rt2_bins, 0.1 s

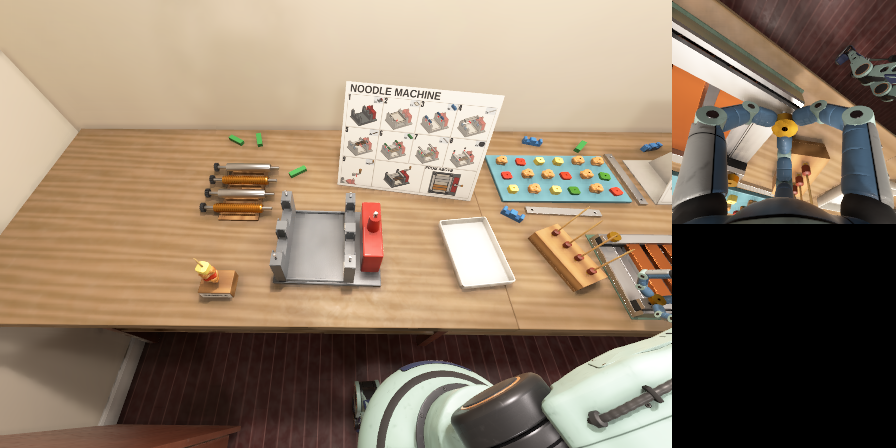R 235 -529 52, 0 0 -100, -6 100 0, 21, tips 0 -17 130, 16 9 131, -16 10 130. Base. Head 0 57. Camera 37 211 696, 54 0 -84, 0 -100 0

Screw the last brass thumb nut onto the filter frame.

0 128 128 128 128 128 128 244 128 128 128 128 128 128 128 128 128 128 128 128 128 128
